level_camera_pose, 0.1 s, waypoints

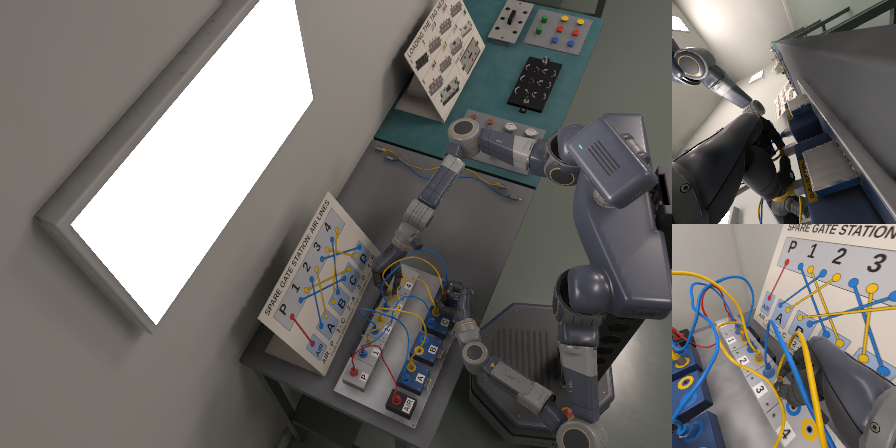R -10 1551 793, 10 83 -55, -99 2 -14, 1, tips 15 36 125, 16 59 125, 6 44 74, -10 40 66, -21 39 60. L 130 1556 790, -71 21 67, -67 9 -74, 2, tips 17 -34 105, 18 -58 107, 7 -43 74, -10 -41 66, -21 -39 59. Base. Camera 1633, -9 83 55, 99 11 0
R497888448510583445401502486001t500500500i500500500m500500500r500500500l500500500 L532889448429521567433509426002t500500500i500500500m500500500r500500500l500500500 B500500500

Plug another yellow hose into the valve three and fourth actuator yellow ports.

R497888448511583445401504486000t501513496i502488496m500500497r500500497l500500497 L532889448428521566434509426000t501494498i501506498m500500496r500500496l501500496
